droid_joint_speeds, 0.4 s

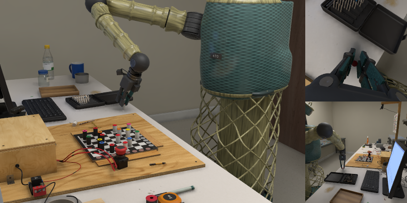R joints 112 50 45 134 -103 -91 -8, 512 -313 34, -1 -50 -86, -100 1 1, 16. Torso joints 629. Camera 1755 967 562, -72 -63 -29, -66 75 1

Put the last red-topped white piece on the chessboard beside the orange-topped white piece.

[0.10, 0.04, 0.05, 0.03, 0.09, -0.07, -0.06, 0.90, 0.002]
